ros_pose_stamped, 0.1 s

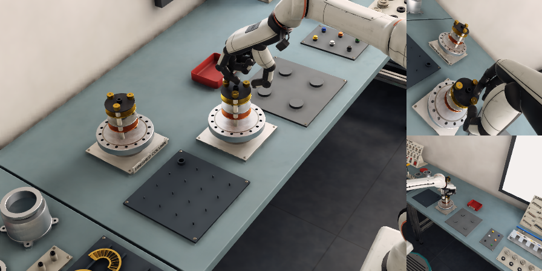R 593 -152 147, 0 -1 -100, 99 14 0, 14, tips 24 41 155, 25 92 157, 8 62 105, -14 57 93, -30 56 84. Base. Camera 3 968 1079, 41 -63 -66, -86 -51 -5
pose: {position: {x: 0.5934, y: -0.1522, z: 0.1468}, orientation: {x: 0.655, y: 0.756, z: -0.004, w: 0.003}}
gripper: {position: 0.0140}
thumb: {thumb_x: 0.0239, thumb_y: 0.0414, thumb_z: 0.1548}
index: {index_x: 0.0247, index_y: 0.0917, index_z: 0.1566}
middle: {middle_x: 0.0085, middle_y: 0.0616, middle_z: 0.1050}
ring: {ring_x: -0.0138, ring_y: 0.0568, ring_z: 0.0933}
little: {little_x: -0.0305, little_y: 0.0555, little_z: 0.0844}
base: {forward: 0.0000, left: 0.0000, turn_left: 0.000}

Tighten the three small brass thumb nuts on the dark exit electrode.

pose: {position: {x: 0.5941, y: -0.1522, z: 0.1485}, orientation: {x: 0.626, y: 0.780, z: -0.001, w: 0.000}}
gripper: {position: 0.0071}
thumb: {thumb_x: 0.0239, thumb_y: 0.0457, thumb_z: 0.1548}
index: {index_x: 0.0247, index_y: 0.0874, index_z: 0.1567}
middle: {middle_x: 0.0084, middle_y: 0.0619, middle_z: 0.1053}
little: {little_x: -0.0302, little_y: 0.0556, little_z: 0.0845}
